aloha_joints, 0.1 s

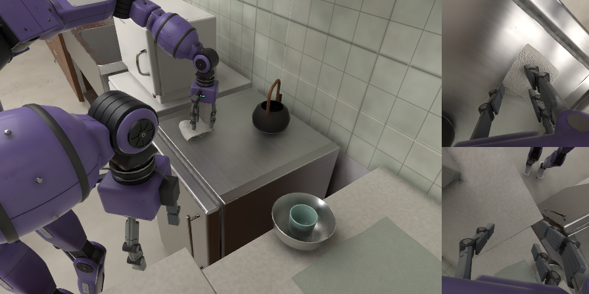R joints 87 66 -69 109 -87 88 -119, 499 -160 251, 0 0 -100, 0 100 0, 88. L joints 42 87 -59 91 91 -65 107, 418 500 50, -7 -1 -100, -100 -5 7, 50. Torso joints 535. Camera 693 -460 728, -16 76 -63, 98 21 0
[0.739, 1.527, -1.024, 1.588, 1.584, -1.126, 1.866, 0.39, 1.512, 1.159, -1.209, 1.901, -1.522, 1.534, -2.074, 0.69, 0.535]

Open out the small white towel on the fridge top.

[0.735, 1.520, -1.026, 1.578, 1.580, -1.120, 1.861, 0.39, 1.512, 1.160, -1.209, 1.902, -1.522, 1.533, -2.074, 0.69, 0.535]
